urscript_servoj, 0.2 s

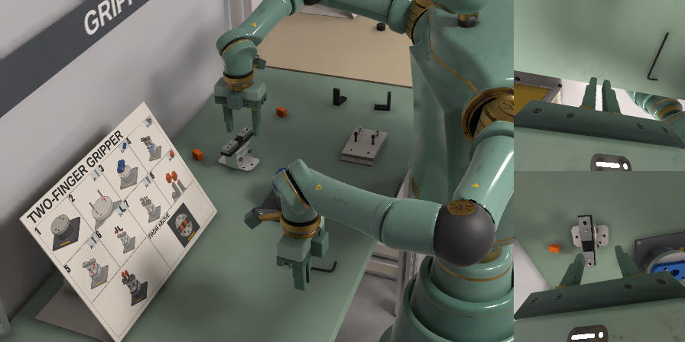R joints 106 42 -104 97 -114 97 -41, 513 -216 962, -1 0 -100, -91 42 0, 56. L joints 109 63 -106 114 122 -98 51, 442 310 960, 0 0 -100, -49 -87 0, 12. Torso joints 308. Base. Camera 553 1313 1923, -3 -81 -58, -100 8 -6
servoj([1.8574, 0.7263, -1.8208, 1.6853, -1.9946, 1.6936, -0.7184]) # right
rq_move(126) # right
servoj([1.9006, 1.1078, -1.8570, 1.9899, 2.1206, -1.7189, 0.8854]) # left
rq_move(228) # left
set_torso([0.308])
set_base([0.000, 0.000, 0.0000])

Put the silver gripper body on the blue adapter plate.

servoj([1.8502, 0.7433, -1.8158, 1.6480, -2.0110, 1.7007, -0.6187]) # right
set_base([0.000, 0.000, 0.0003])
